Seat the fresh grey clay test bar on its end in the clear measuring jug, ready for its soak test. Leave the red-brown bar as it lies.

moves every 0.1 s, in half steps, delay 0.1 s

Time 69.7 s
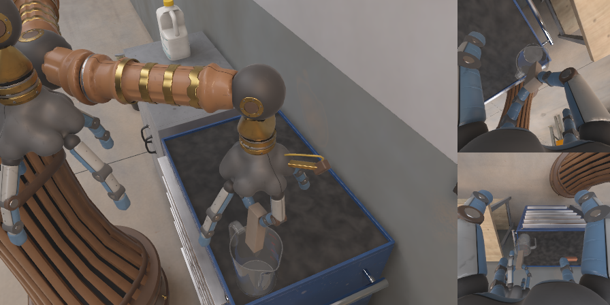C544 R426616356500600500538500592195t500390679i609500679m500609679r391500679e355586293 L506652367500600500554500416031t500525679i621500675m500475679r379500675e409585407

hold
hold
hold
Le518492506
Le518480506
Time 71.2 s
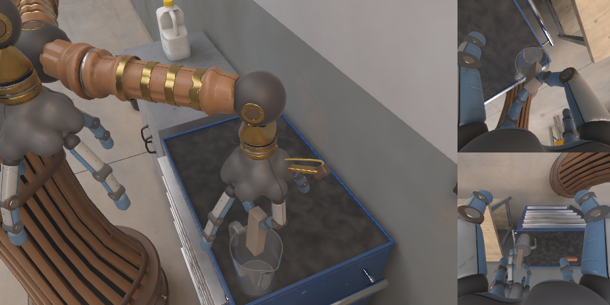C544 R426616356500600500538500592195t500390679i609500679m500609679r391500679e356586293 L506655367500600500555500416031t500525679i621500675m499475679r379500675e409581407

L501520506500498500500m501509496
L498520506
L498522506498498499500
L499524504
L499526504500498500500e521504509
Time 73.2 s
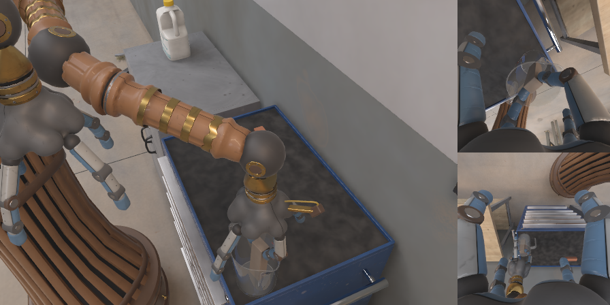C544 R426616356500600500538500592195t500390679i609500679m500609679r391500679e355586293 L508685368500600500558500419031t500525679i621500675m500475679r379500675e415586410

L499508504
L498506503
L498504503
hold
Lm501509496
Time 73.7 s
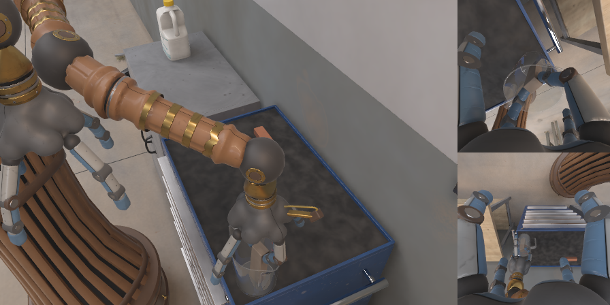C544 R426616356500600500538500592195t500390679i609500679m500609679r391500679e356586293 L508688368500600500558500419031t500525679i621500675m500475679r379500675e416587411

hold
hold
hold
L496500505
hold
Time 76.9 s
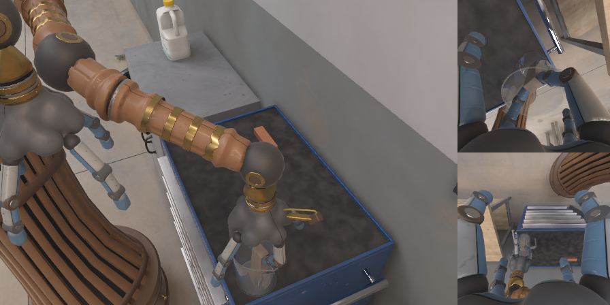C544 R426616356500600500538500592195t500390679i609500679m500609679r391500679e356586293 L508691368500600500558500419030t500525679i621500675m501475679r379500675e417588411

L493498502e515502507
L493498502e515500507
L496498502e512506507
L496498502e511512506
L496498499e515510507
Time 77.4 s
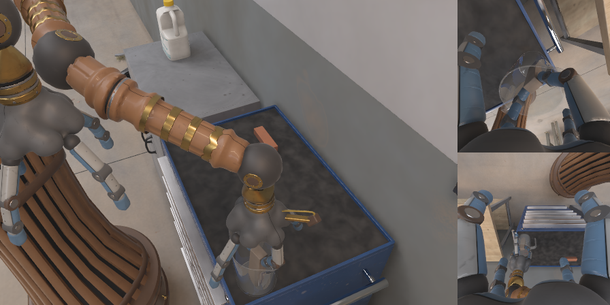C544 R426616356500600500538500592195t500390679i609500679m500609679r391500679e355586293 L507691368500600500558500419030t500525679i621500675m500475679r379500675e416587411

L496498499
L494498501
Le512502507
L496498502
hold
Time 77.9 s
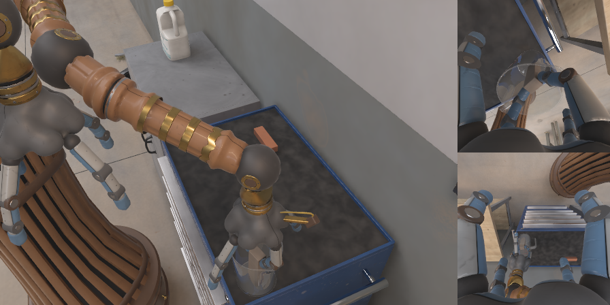C544 R426616356500600500538500592195t500390679i609500679m500609679r391500679e356586293 L506691367500600500558500419030t500525679i621500675m500475679r379500675e416586411

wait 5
L499500504t500497498m500505498
Lt500499500m500501500
Lt500501500m500499500
Lt500502500m500498500
Lt500502500m500497500
Lt500503500m500496500
Lt500506500i510500494m501494500r490500494
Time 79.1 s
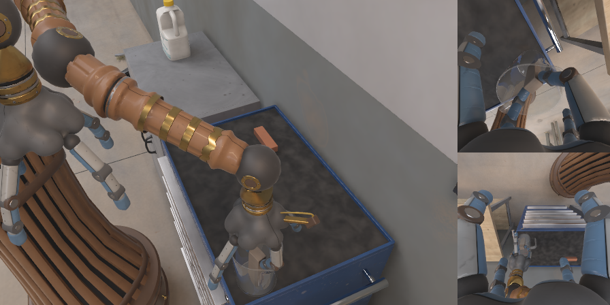C544 R426616356500600500538500592195t500390679i609500679m500609679r391500679e356586293 L506691367500600500558500419033t500526679i621500675m499474679r379500675e417586411

Lt500506500i516500490m501493500r484500490
Lt500506500i516500490m501492501r484500490
Lt500506501i513500491m501490502r487500491
Lt500507501i510500492m500489502r490500492
Li508500494m500488503r492500494
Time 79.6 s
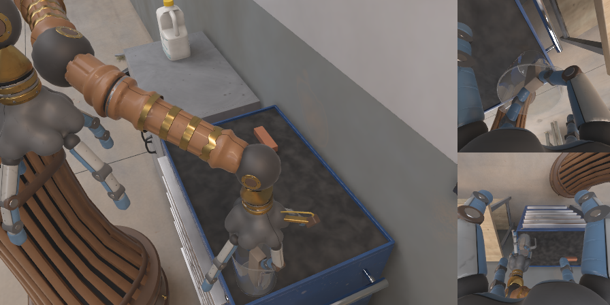C544 R426616356500600500538500592195t500390679i609500679m500609679r391500679e356586293 L506691367500600500559500419034t500528678i637500664m500474677r363500664e417586411

Lt500507502m500488503
Lt500503501m499495502
Lt500499500i497500502m499501500r503500502
L496502505i493500506m499502500r507500506
L496500505t500499500i492500506r508500506
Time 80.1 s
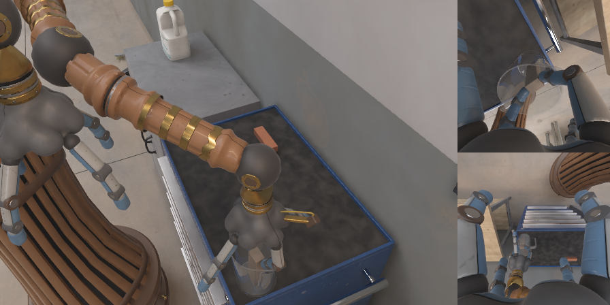C544 R426616356500600500538500592195t500390679i609500679m500609679r391500679e356586293 L506691367500600500558500419034t500528677i643500660m501474676r357500660e417586411

L498498503t500499500i492500506m499502500r508500506
L498496503t500498500i492500506r508500506
L498494503i492500505m500502499r508500505
L498492503t500501501i492500505m500499501r508500505
L498492503t500502501i497500501m500497501r503500501
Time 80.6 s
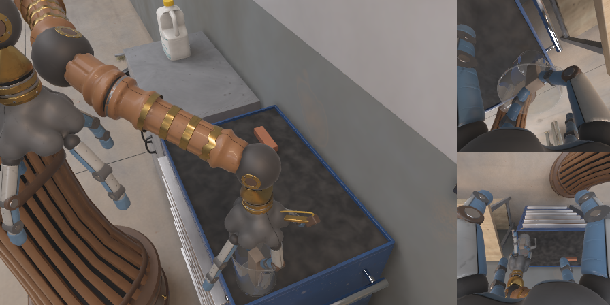C544 R426616356500600500538500592195t500390679i609500679m500609679r391500679e356586293 L506691367500600500558500419033t500527677i631500669m500475677r369500669e416586411

L498492503i505500497r495500497
L496492505i510500494r490500494
L496490505t500502501i516500488m500498501r484500488
L498490503
Li506500495r494500495
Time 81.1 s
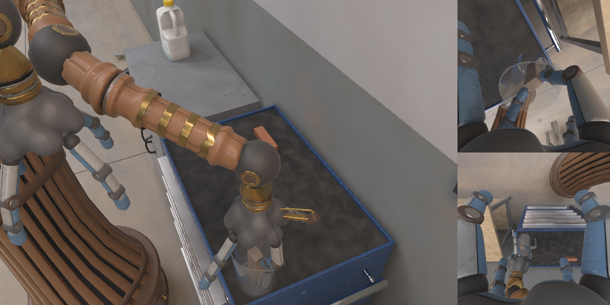C544 R426616356500600500538500592195t500390679i609500679m500609679r391500679e356586293 L506689367500600500558500419039t500530679i641500662m500471679r359500662e416585410

Li505500496r495500496
hold
hold
L498496503
L496492505
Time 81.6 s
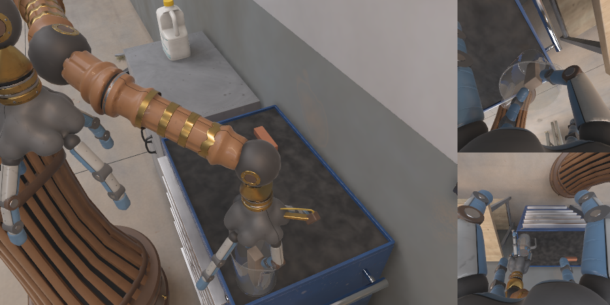C544 R426616356500600500538500592195t500390679i609500679m500609679r391500679e356586293 L506688367500600500558500419041t500530679i646500658m500470679r354500658e416584410

L498490506
L499490504
L499488502
L499486502
L498484503
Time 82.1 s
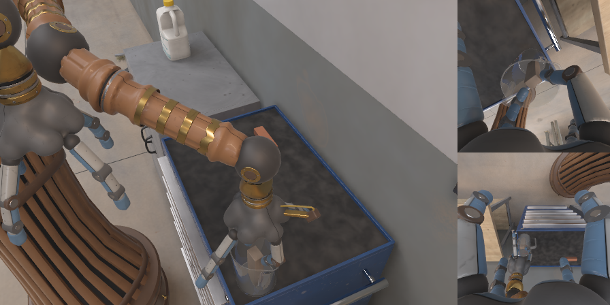C544 R426616356500600500538500592195t500390679i609500679m500609679r391500679e356586293 L506686367500600500558500419041t500530679i646500657m500470679r354500657e415583410

L499482504
L499480504
L496480505
L496478505m500499500
L498476506t500502500m500498500
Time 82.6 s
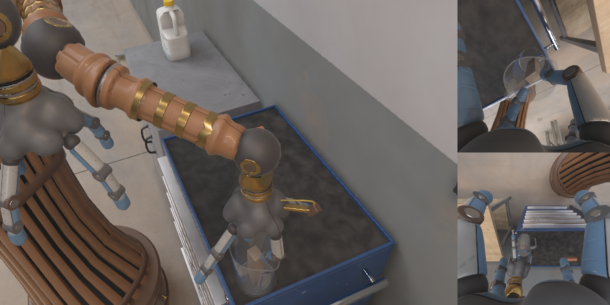C544 R426616356500600500538500592195t500390679i609500679m500609679r391500679e356586293 L505681367500600500558500419041t500530679i646500657m500470679r354500657e414581410

L499476504t500501500m500499500
L498474503t500506500m500494500e511494506
L498474503t500501500m500499500e510488507
L498472503t500505500m500494500
L499472504t500500499m500499500
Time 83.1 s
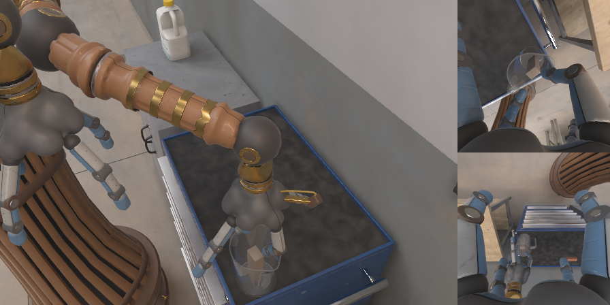C544 R426616356500600500538500592195t500390679i609500679m500609679r391500679e356586293 L505675367500600500558500419048t500534679i646500657m500466679r354500657e413576410

L499472504t500506500m500493500
L497472508t500503500m500498500
L497470510t500506500m500494500
L497468513t500502500m500499500
L497468518t500505500m500494500
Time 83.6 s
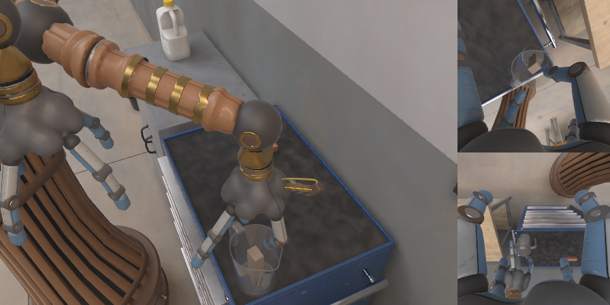C544 R426616356500600500538500592195t500390679i609500679m500609679r391500679e356586293 L506667368500600500558500419060t500540679i646500657m500461679r354500657e412572409

L496470525t500502500m500499500e502482504
L497470528t500506500m500493500e501478506
L498468529t500502500m500499500
L497470533t500505500m500493500
L498470536t500501500m500499500
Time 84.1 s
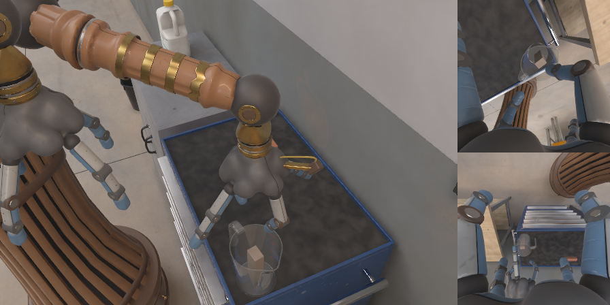C544 R426616356500600500538500592195t500390679i609500679m500609679r391500679e356586293 L505659374500600500558500419070t500546679i646500657m500456679r354500657e409565409

L496470538t500506500m500493500
L497470540t500501500m500499500
L497470543t500506500m500494500e501480506
L496472545t500501500m500499500e502478507
L495472546t500506500m500494500e502478507
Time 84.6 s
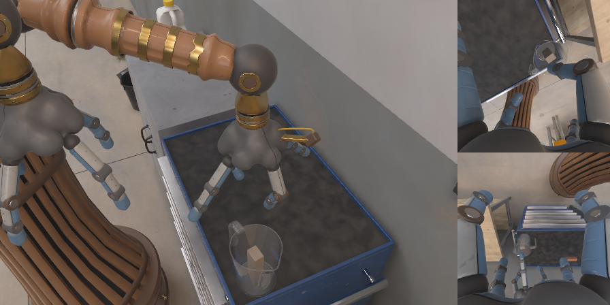C544 R426616356500600500538500592195t500390679i609500679m500609679r391500679e356586293 L505652384500600499558500419082t500551679i646500657m500450679r354500657e406557409

L495476546t500501500m500499500
L496474548t500505500m500494500
L496476548t500500499m500499500
L496476548t500506500m500494500e502484507
L495478549t500501500m500499500e502490504
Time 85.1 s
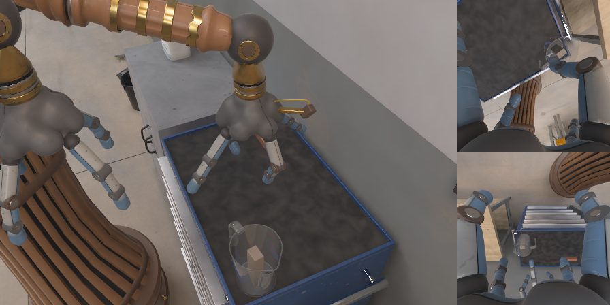C544 R426616356500600500538500592195t500390679i609500679m500609679r391500679e356586293 L504645397500600499558500419091t500555679i646500657m500445679r354500657e403550411

L495478549t500506501m500494500e498508496
L495480546t500501500m500499500e494522491
L496484542t500506500m500493500e499516494
L498486542t500500499m500499500
L498488542t500505500m500494500
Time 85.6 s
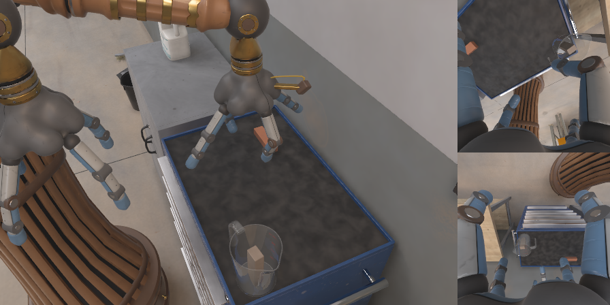C544 R426616356500600500538500592195t500390679i609500679m500609679r391500679e355586293 L503640408500600500558500419103t500561679i646500657m500439679r354500657e400549410

L497490540t500501500m500499500
L496490538t500506500m500493499e506510499
L497490533t500501500m500499500
L495496529t500506500m500494500
L497496528t500501500m500499500e505514496
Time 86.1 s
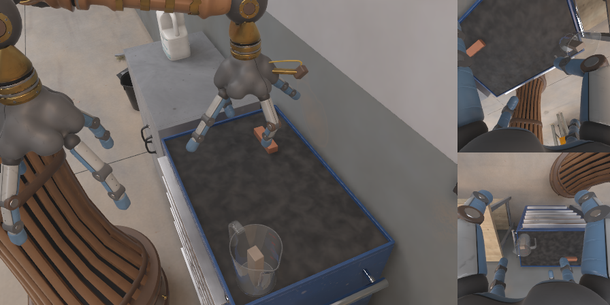C544 R426616356500600500538500592195t500390679i609500679m500609679r391500679e356586293 L503638418500600500558500419111t500565679i646500657m500434679r354500657e400548410

L497498523t500507500m500493500e508518496
L497498520t500501500m500499500
L498498516t500506500m500494500
L499498512t500509500m500490500
Lt500515500m500485500
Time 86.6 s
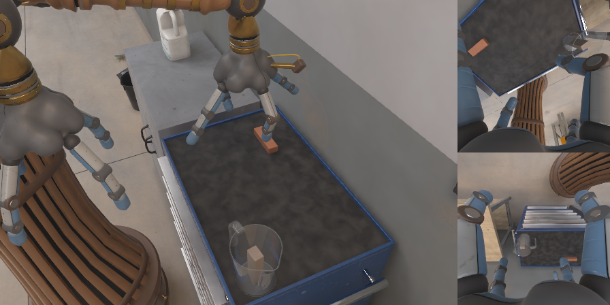C544 R426616356500600500538500592195t500390679i609500679m500609679r391500679e355586293 L502637422500600500558500419123t500572679i646500657m500429679r354500657e400549410

Lt500517500m500482500
Lt500517500m500482500
Lt500518500m500481500
Lt500518500m500482500
Lm500486499
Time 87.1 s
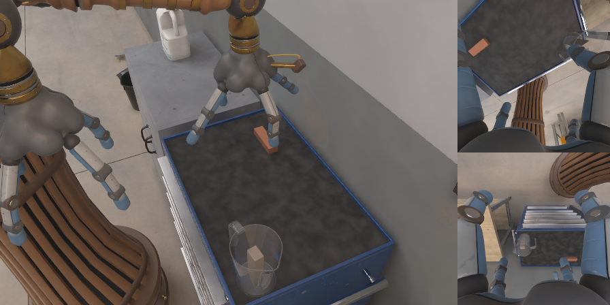C544 R426616356500600500538500592195t500390679i609500679m500609679r391500679e355586293 L502637423500600500558500419178t500599679i646500657m500401680r354500657e400549410

Lt500507500
Lt500505500
Lt500502500
Lm500499500
hold
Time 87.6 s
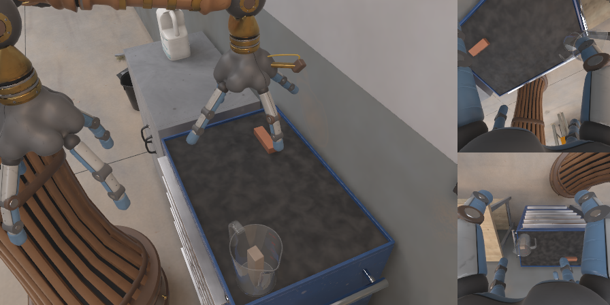C544 R426616356500600500538500592195t500390679i609500679m500609679r391500679e355586293 L502637423500600500558500419195t500611679i646500657m500391679r354500657e400549410

hold
hold
hold
hold
hold
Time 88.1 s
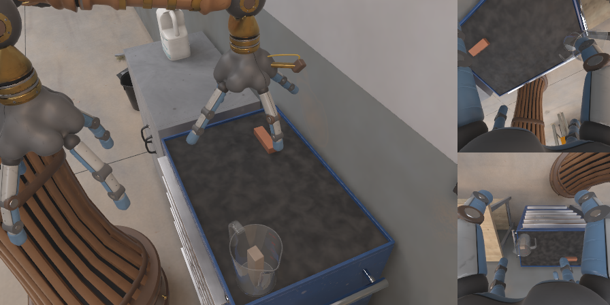C544 R426616356500600500538500592195t500390679i609500679m500609679r391500679e355586293 L502637423500600500558500419195t500610679i646500657m500390679r354500657e400549410

hold
